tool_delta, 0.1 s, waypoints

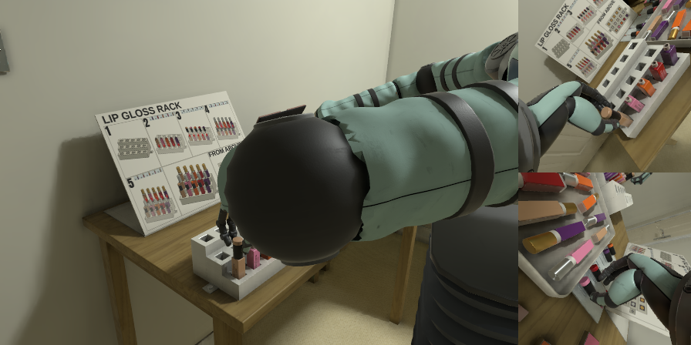R 92 423 1032, -28 93 24, -66 0 -75, 25, tips 13 21 104, 18 59 105, 4 58 105. L -38 364 580, 1 100 0, 60 -1 -80, 26, tips 13 -20 105, 18 -59 105, 3 -59 105. Base. Camera 466, 0 37 93, 100 0 0

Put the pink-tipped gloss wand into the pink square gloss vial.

R502500503500501501501t500499500i500500500m500500500 L500500494500500499501t500500500i500500500m499500500 B500501500
